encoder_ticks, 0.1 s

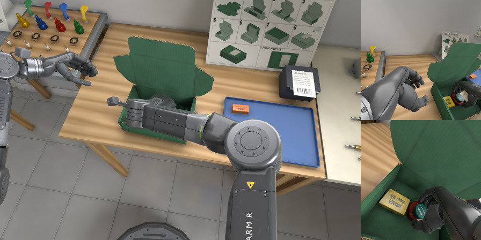R joints 93 13 -111 80 54 -71 100, 590 -48 837, 0 0 -100, 94 -33 0, 51, tips 15 15 125, 21 81 125, 4 81 125, -13 77 122, -27 80 109. L joints 59 22 -17 61 71 -75 11, 651 168 967, -14 -71 -69, -98 20 0, 30, tips 15 -24 124, 21 -69 125, 4 -69 125, -12 -70 122, -27 -71 109. Torso joints 270. Base. Camera 213 -151 1528, 46 3 -89, 4 -100 -1
3109,2195,781,2954,2666,1244,3181,51,15,15,125,21,81,125,4,81,125,-13,77,122,-27,80,109,2720,2300,1860,2745,2857,1193,2176,30,15,-24,124,21,-69,125,4,-69,125,-12,-70,122,-27,-71,109,270,0,0,2048

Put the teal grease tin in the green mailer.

3126,2195,775,2960,2681,1244,3181,48,15,15,125,21,78,125,4,79,125,-13,78,122,-27,80,109,2719,2300,1860,2747,2858,1193,2177,30,15,-24,124,21,-70,125,5,-69,125,-12,-70,122,-27,-72,109,270,0,0,2048
